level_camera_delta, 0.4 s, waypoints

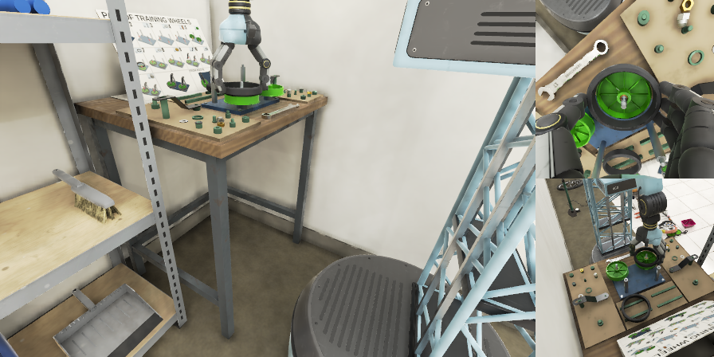R -76 128 813, 0 100 0, -94 0 -35, 120, tips 0 -74 176, 30 63 178, 0 70 178, -30 63 178. Base. Camera 1012, 2 49 87, 100 -3 0

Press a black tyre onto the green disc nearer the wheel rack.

R500506500500500501486t500523501i500488500m500485501r500488500
